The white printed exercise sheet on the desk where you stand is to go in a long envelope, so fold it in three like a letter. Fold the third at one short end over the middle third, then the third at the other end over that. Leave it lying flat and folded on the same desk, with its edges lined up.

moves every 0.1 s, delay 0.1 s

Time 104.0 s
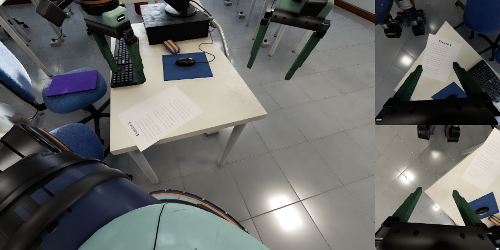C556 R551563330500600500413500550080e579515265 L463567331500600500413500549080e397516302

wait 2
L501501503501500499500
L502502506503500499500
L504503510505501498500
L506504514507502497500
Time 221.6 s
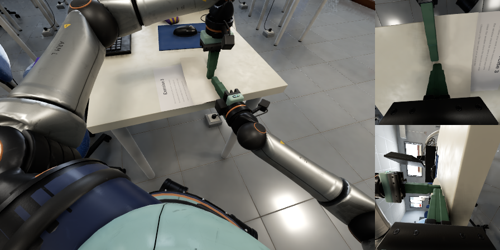C556 R523588353473508596503600493000e593593250 L519589358500600500404500473000e453540337

R504518492
R504518492
R505518491
R505518491
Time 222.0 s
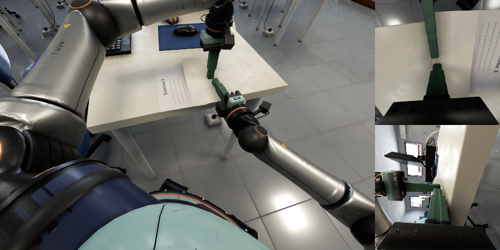C556 R523588351473508596503600493000e594593249 L519589358501600499404500473000e453540337

R505518492
R505518492
R505519492
R505519492
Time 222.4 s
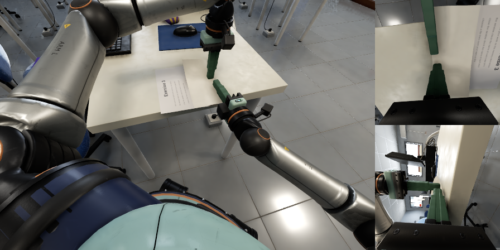C556 R524588349473507596503600493000e595594247 L519589358501600499404500473000e453540337

R505518492
R505518492
R504519491
R504518491
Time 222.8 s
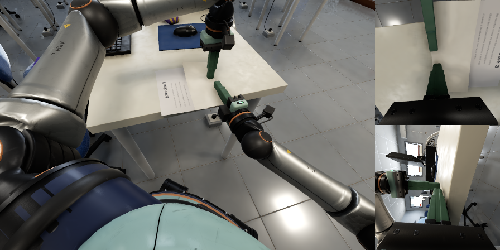C556 R524588347473507596503600493000e596594246 L519589358501600499404500473000e453540337

R504518492
R504518492
R505518491
R505519491
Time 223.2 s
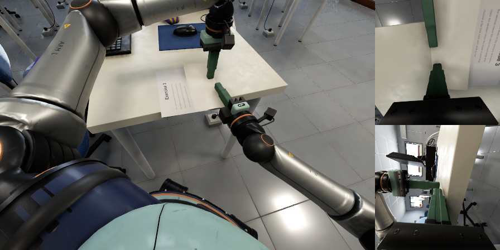C556 R525588345473507596503600493000e597594245 L519589358501600499404500473000e453540337

R505518492
R504518492
R504518492
R505518491
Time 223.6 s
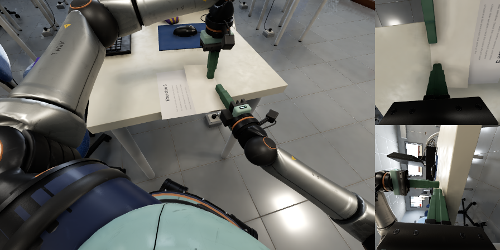C556 R525588343473507596503600493000e598594243 L519589358501600499404500473000e453540337

R505518491
R504518492
R504518492
R504518491
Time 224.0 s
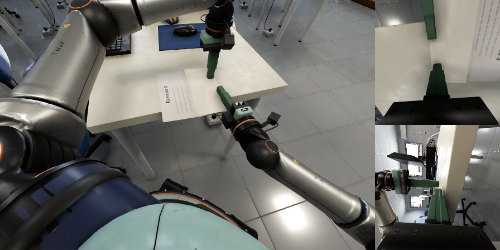C556 R526588341473507596503600493000e599595242 L519589358501600499404500473000e453540337

R504518491
R504518492
R504518492
R504518492
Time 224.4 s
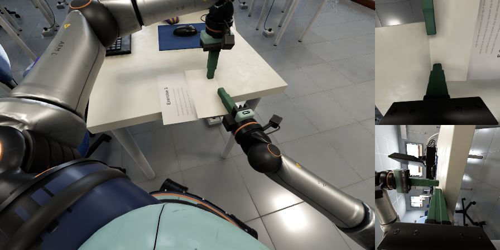C556 R526588339473507596502600493000e599595240 L519589358501600499404500473000e453540337

R504518492
R504518492
R504518492
R504518492
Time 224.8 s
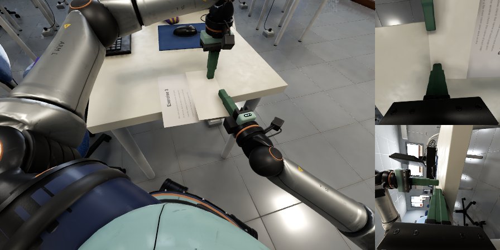C556 R527588338473507596502600494000e600596239 L519589358500600499404500473000e453540337

R504518493
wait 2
R503518496
hold
R502509495
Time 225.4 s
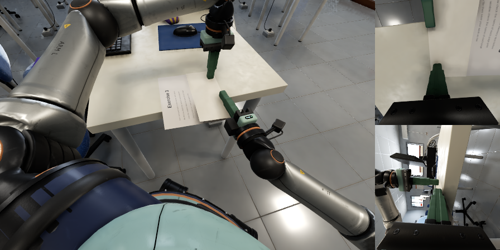C556 R527588337473506596502600494000e600596238 L519589358501600499404500473000e453540337

R501494494
R495487485497500499500
R486490471501500500500
R481500463502501501500
